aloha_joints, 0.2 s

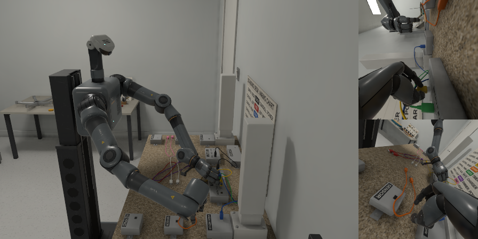R joints 30 53 -3 37 -96 99 64, 524 -472 75, 1 3 -100, 7 100 4, 11, tips 17 27 124, 25 66 125, 6 44 75, -13 40 66. L joints 76 6 -117 50 -45 -34 102, 654 -207 71, 87 -9 -49, -8 94 -32, 1, tips 18 -34 123, 24 -57 125, 6 -45 63, -14 -43 56. Torso joints 648. Base. Camera 497 -1399 808, -3 94 -34, 100 3 0
[1.333, 0.104, -2.044, 0.877, -0.779, -0.596, 1.781, 0.01, 0.018, -0.034, 0.123, 0.024, -0.057, 0.125, 0.006, -0.045, 0.063, -0.014, -0.043, 0.056, 0.517, 0.916, -0.060, 0.647, -1.670, 1.725, 1.111, 0.12, 0.017, 0.027, 0.124, 0.025, 0.066, 0.125, 0.006, 0.044, 0.075, -0.013, 0.040, 0.066, 0.648, 0.000, 0.000, 0.000]

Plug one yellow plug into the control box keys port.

[1.329, 0.101, -2.045, 0.871, -0.783, -0.596, 1.785, 0.00, 0.020, -0.042, 0.121, 0.023, -0.049, 0.122, 0.006, -0.045, 0.063, -0.014, -0.043, 0.056, 0.518, 0.916, -0.061, 0.644, -1.671, 1.725, 1.110, 0.12, 0.017, 0.027, 0.124, 0.025, 0.066, 0.125, 0.006, 0.044, 0.075, -0.013, 0.040, 0.066, 0.648, 0.000, 0.000, 0.000]
